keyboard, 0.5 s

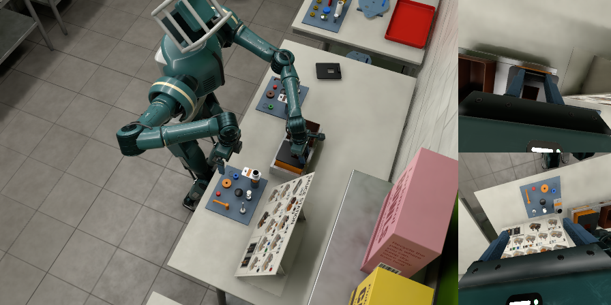R -23 1294 751, 0 100 0, 41 0 91, 110. L 290 1540 897, 26 96 -11, -41 1 -91, 39. Base. Camera 1679, -1 86 51, 100 2 0

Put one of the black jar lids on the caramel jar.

L> a3 r1 s3 x38
